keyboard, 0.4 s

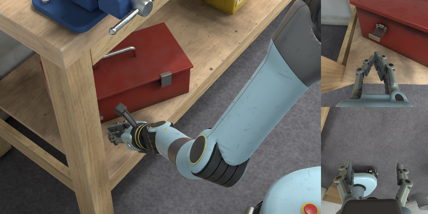R 688 958 1237, 1 100 -9, 99 0 12, 104. L -135 1216 864, -61 62 49, 62 -1 79, 0. Camera 1276, 0 78 62, 100 0 0

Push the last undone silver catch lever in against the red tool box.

L> a23 f6 w15
